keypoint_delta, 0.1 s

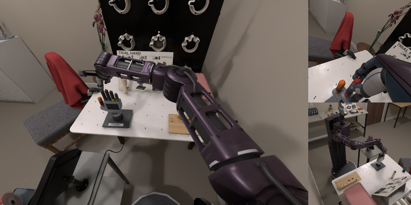R -262 362 448, -26 96 -10, -38 -1 92, 7, tips 14 29 104, 20 47 106, 5 51 105, -9 36 48, -18 35 44. Base. Head -14 46. Camera 613, 0 72 70, 100 0 0

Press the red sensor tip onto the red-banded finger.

R499511500499501506504501492t502526488i497486494m499488495r500500500l500500499 B500500500
